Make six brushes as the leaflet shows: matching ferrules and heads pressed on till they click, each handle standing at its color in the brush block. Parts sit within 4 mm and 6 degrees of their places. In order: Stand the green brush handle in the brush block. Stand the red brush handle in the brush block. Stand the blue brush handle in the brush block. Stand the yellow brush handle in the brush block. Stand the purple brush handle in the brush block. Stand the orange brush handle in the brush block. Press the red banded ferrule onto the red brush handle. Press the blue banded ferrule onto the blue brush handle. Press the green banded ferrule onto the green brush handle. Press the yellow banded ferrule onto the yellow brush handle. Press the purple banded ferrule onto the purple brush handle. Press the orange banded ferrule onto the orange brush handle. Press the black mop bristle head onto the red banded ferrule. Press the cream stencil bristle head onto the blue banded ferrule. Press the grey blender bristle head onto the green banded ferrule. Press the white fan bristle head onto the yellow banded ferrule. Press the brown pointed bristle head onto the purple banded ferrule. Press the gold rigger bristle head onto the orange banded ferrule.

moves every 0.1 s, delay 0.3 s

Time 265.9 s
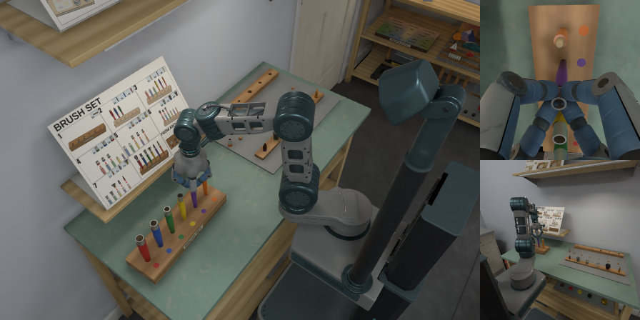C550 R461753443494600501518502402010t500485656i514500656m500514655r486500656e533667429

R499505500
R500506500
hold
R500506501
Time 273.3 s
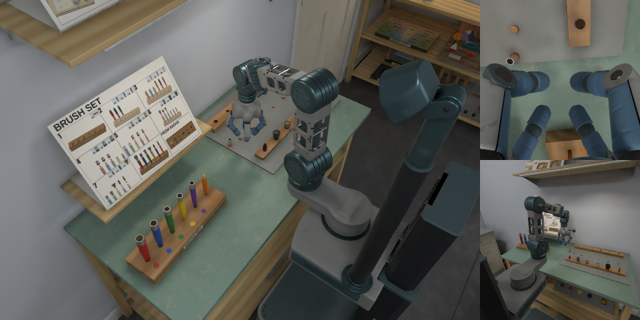C550 R504759509500600499505500400039t500471657i529500657m500529657r471500657e545667459

R477517516
R482516511
R488512507
R493508504
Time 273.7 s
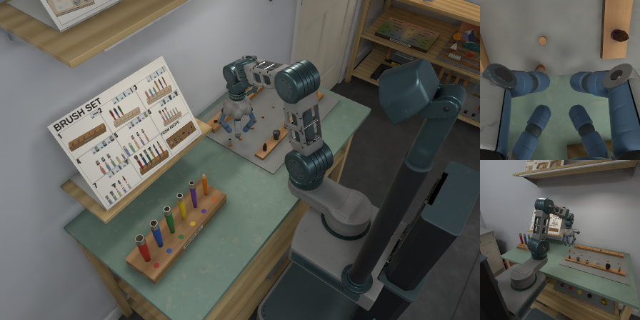C550 R494767519500600500505500400039t500471657i529500657m500529657r471500657e535672470

R496504503
hold
hold
hold
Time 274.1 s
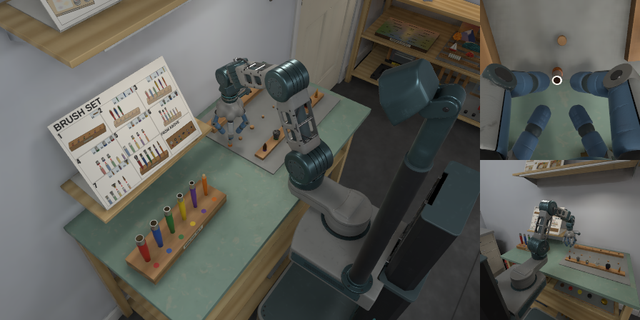C550 R490772522500600500505500400039t500471657i529500657m500529657r471500657e532674473

R500501500
R499504500
R500507500
R500510500
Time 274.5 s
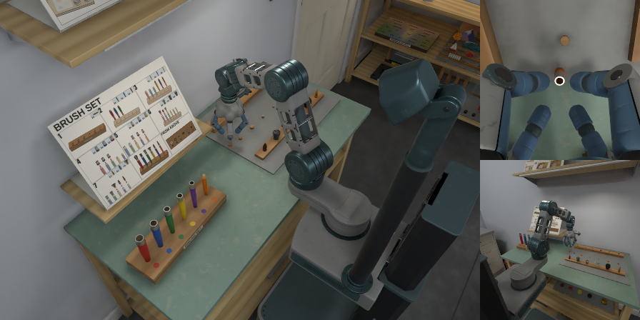C550 R490772522500600500505500400039t500471657i529500657m500529657r471500657e532674474

R500515501
R500518502
R501518501
R501517500
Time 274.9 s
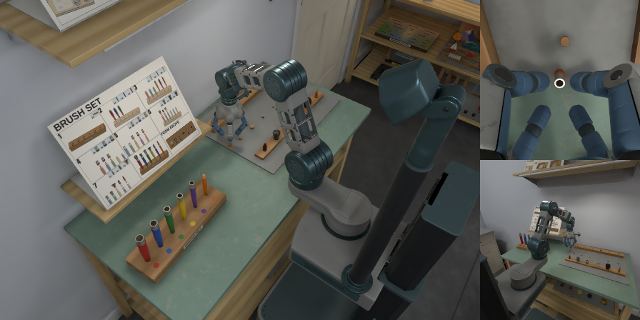C550 R489776522500600500505500400039t500471657i529500657m500529657r471500657e531675475

R501514500
R500510500
R500506500
R500504500
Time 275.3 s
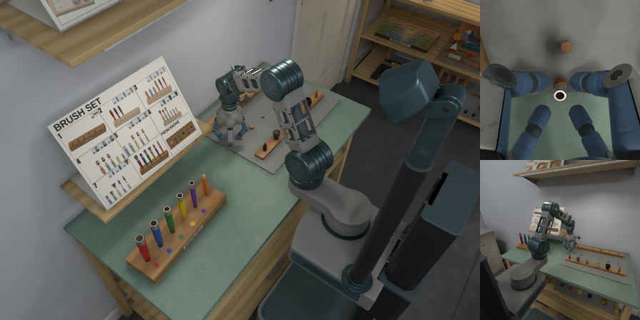C550 R490783523500600500505500400039t500471657i529500657m500529657r471500657e529677478

hold
hold
hold
Rt500511500i489500500m500489500r511500500
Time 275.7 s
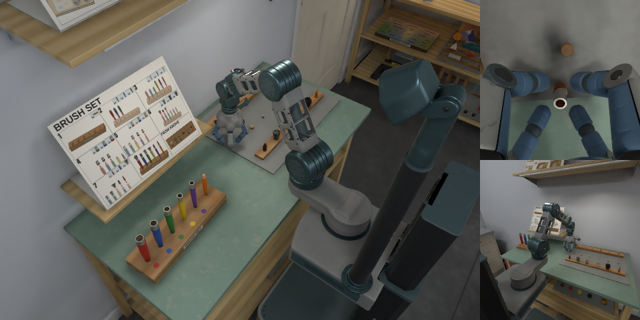C550 R490786523500600500505500400039t500471657i529500657m500529657r471500657e528678479

hold
Rt500512500i489500500m500488500r511500500
Rt500503500i497500500m500497500r503500500
Rt500507497i490500495m500490495r510500495
Rt500504500i496500500m500495500r504500500
